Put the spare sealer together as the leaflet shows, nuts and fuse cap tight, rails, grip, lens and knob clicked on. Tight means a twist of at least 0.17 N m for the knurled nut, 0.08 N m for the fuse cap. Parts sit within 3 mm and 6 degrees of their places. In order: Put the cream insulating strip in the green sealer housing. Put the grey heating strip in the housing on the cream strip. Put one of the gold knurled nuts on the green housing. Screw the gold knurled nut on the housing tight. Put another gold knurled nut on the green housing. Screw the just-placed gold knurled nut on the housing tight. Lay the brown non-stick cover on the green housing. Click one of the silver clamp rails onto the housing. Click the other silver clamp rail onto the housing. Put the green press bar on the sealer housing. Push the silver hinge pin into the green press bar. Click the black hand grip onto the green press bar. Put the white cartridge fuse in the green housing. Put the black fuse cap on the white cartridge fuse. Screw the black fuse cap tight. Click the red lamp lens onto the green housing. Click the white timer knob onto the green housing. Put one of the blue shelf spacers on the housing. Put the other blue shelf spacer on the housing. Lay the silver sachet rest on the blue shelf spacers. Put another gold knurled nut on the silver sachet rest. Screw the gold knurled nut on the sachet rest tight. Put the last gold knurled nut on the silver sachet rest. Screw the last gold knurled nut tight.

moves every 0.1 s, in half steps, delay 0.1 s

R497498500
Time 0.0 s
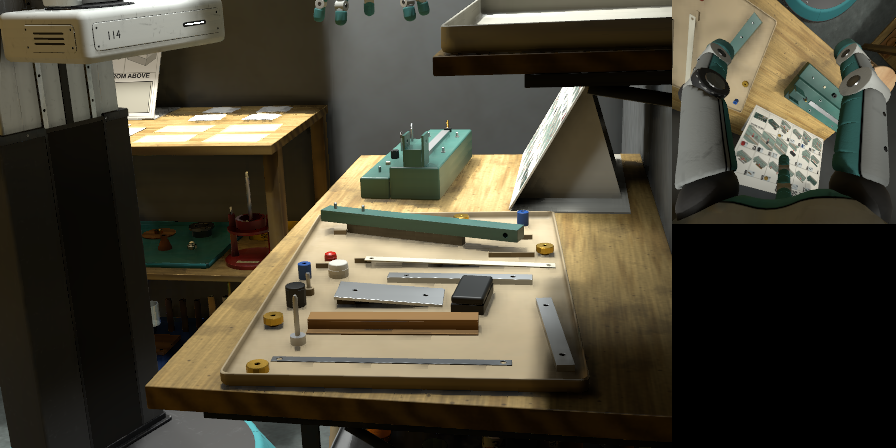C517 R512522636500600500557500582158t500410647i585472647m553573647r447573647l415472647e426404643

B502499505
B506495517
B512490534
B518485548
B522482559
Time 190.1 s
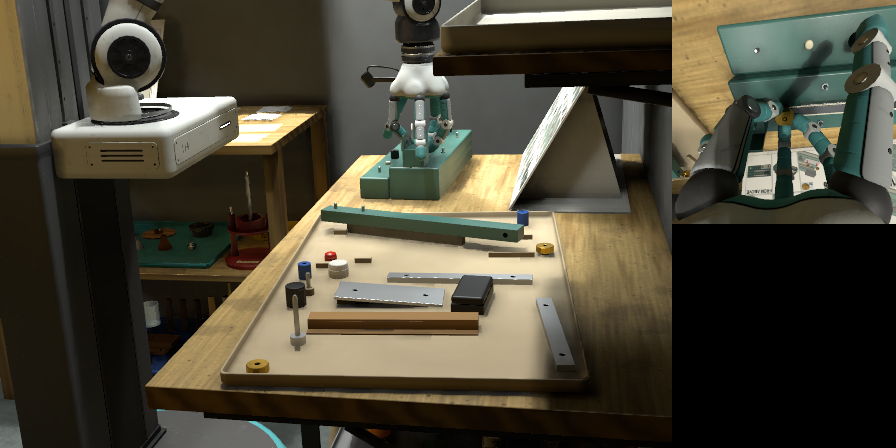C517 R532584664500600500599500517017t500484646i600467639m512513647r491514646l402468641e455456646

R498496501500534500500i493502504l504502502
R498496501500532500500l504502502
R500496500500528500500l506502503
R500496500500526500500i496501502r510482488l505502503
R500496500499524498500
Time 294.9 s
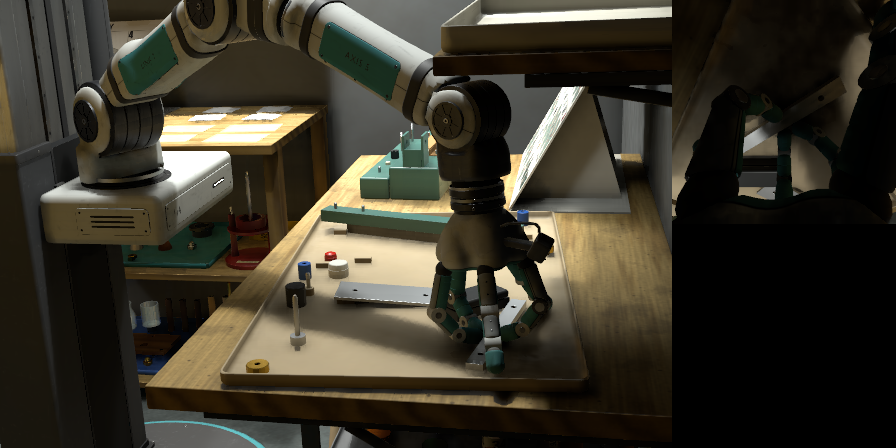C517 R536603491507599489410511541019t500484632i610464631m510515632r490515633l392465633e462511567

Ri494502505l507502505
Ri494502505l506502505
Ri494502504l506502505
Ri494502504l506502505
R498492501499500498500i494502504m498495497
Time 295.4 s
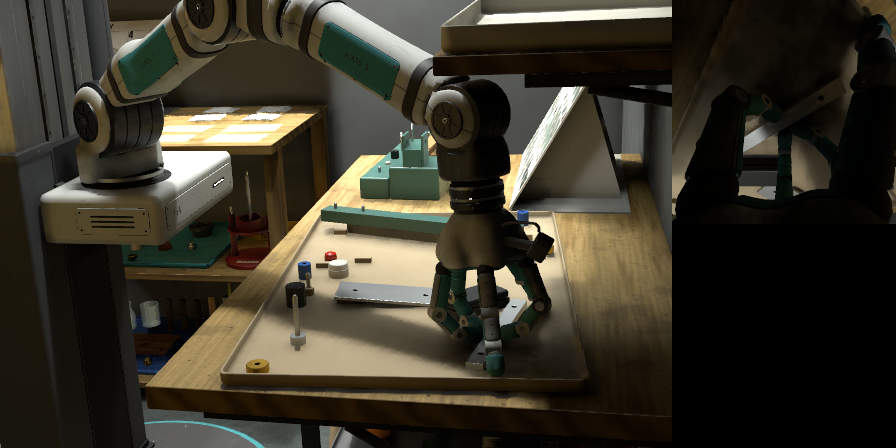C517 R536603491507599490410511541018t500483632i601467638m510514632r491515633l395465636e462511567

R496486501498500494500i493502504
R494482502496500491500i494502504m499495497
R495478504496500489500i494502504r501495497
R497470503496500484500i495502503
R496468506495500482500
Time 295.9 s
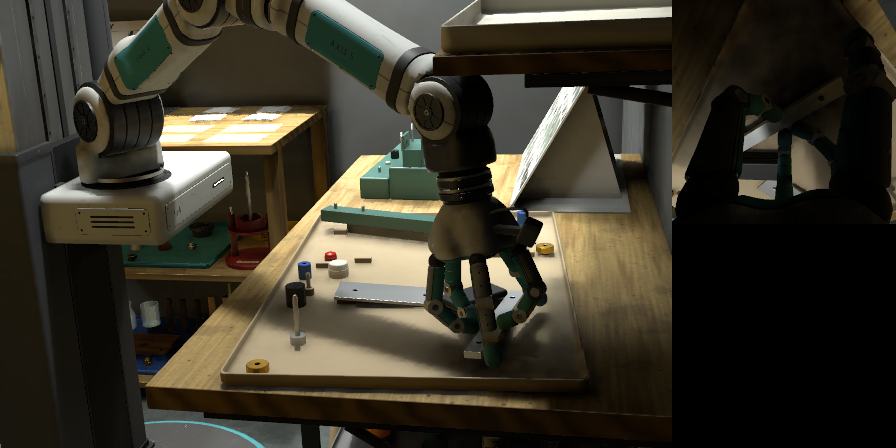C517 R535599491517598487411521541018t500483633i592470644m510514632r491514632l401468641e458504569

R496468506496500484500
R496472506497498486500
R496484501498498490500
hold
hold
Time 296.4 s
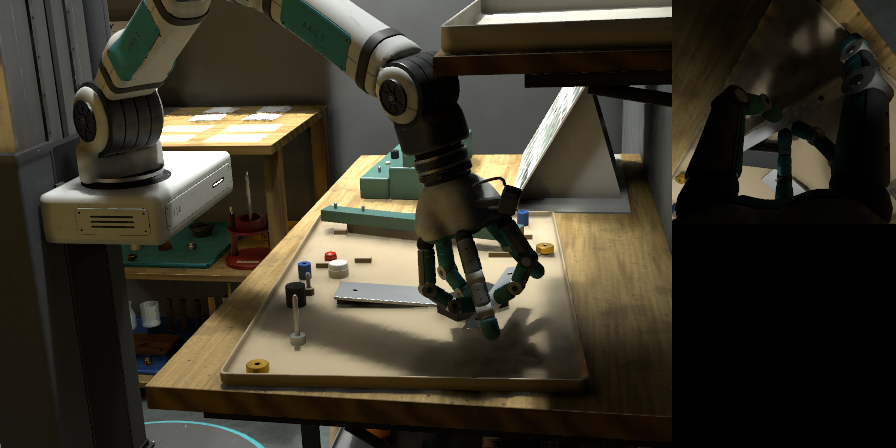C517 R535593492527595485413531539018t500483633i590471645m510514632r491514632l402468641e453498572

R499496503
R498492505
R498474518495494493500
R498456539490482487500
R497456581486466492500i499500500m500494497r500494497
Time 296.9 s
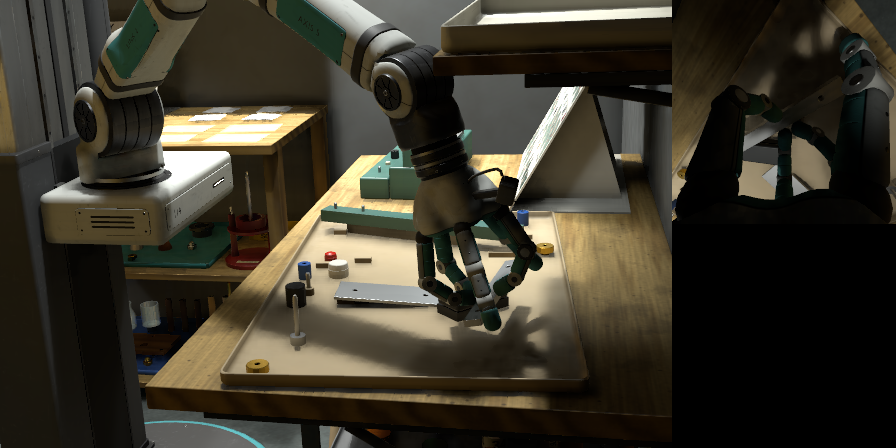C517 R535589496532593483413536533018t500483633i590471645m510514632r491514632l402468641e450492576

R498468617484452504500
R501478635484444513500
R500482637484442515500
R498484638486442514500
R497482636486442514500
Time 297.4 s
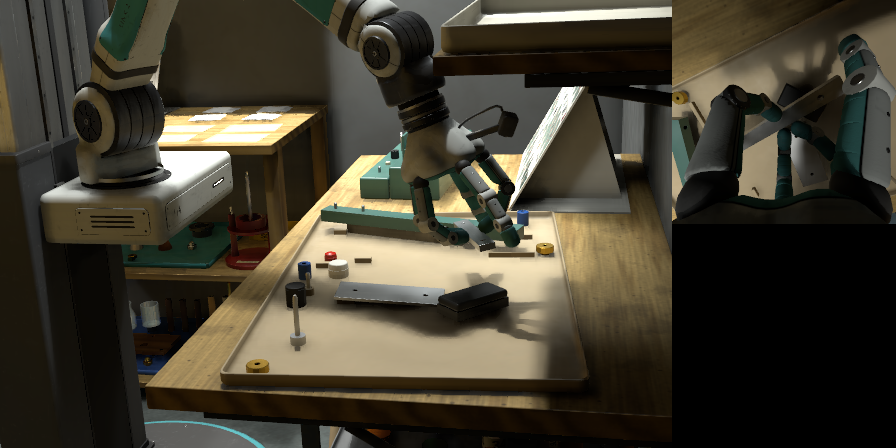C517 R535583527533593485406531486018t500483633i589471645m510514632r491514632l402468641e444480591

R499482636486442514500
R500482637486442514500
R500484637486440514500
R499484636488440513500
R499482636490442513500
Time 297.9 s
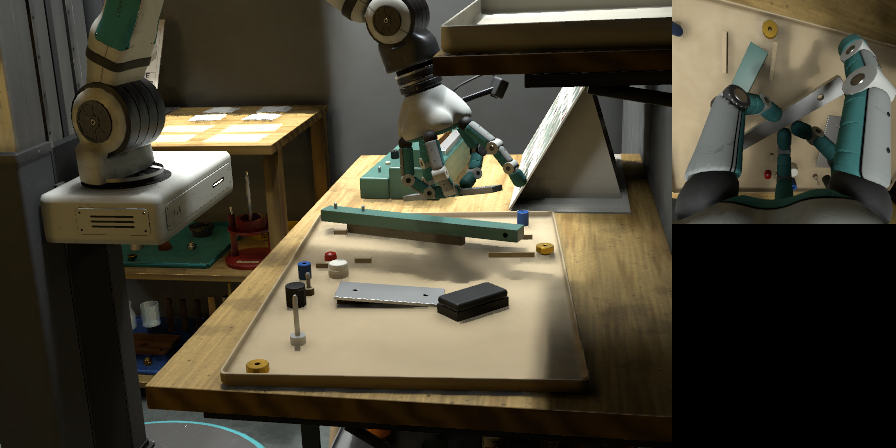C517 R536579568527595488429512430018t500482633i589471645m510513632r491513632l402468641e435471610

R499482636489442511500
R501482635489440511500m501495498r499495498
R499482636489440511500
R499482636491440510500
R499482636491440510500
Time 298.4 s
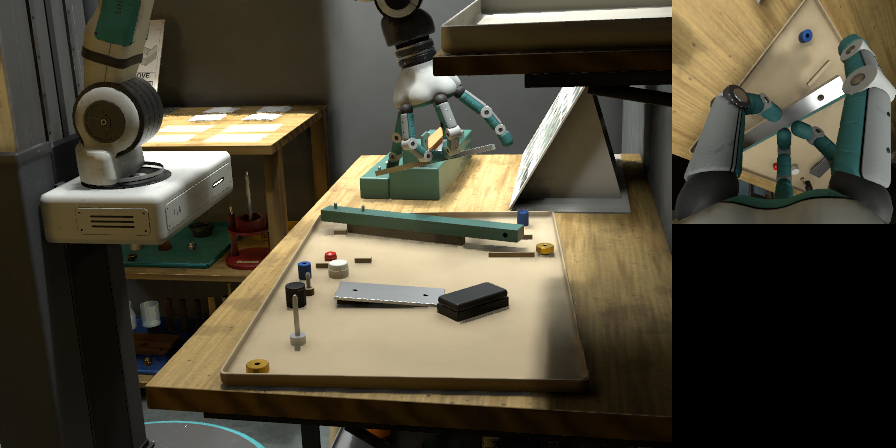C517 R536574606523597492477497403018t500482633i589471645m510513632r491513632l402468641e430469619

R501482635491440510500
R501482635493440509500
R501484635493440509500
R501482635495438508500
R499482636495438508500t500507495m502496498r498495498
